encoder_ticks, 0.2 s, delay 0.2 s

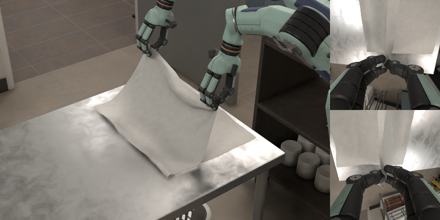R joints 8 56 5 41 -32 77 -73, 848 -308 201, 30 21 -93, 66 66 36, 0, tips 0 -9 174, 15 6 173, -15 7 174. L joints -11 43 33 98 146 -85 -39, 574 11 206, 21 21 -96, -68 -68 -29, 0, tips 0 8 174, 15 -7 174, -15 -5 173. Torso joints 585. Camera 483 1478 1191, 14 -81 -57, -99 -17 0
2144,2686,2107,2514,1685,2925,1219,0,0,-9,174,15,6,173,-15,7,174,1923,2540,2427,3168,3706,1077,1600,0,0,8,174,15,-7,174,-15,-5,173,585

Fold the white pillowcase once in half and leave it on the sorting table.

2152,2684,2100,2507,1677,2964,1196,0,0,0,170,15,-2,169,-15,-2,169,1918,2544,2425,3170,3704,1080,1607,0,0,-1,170,15,2,169,-15,1,170,585
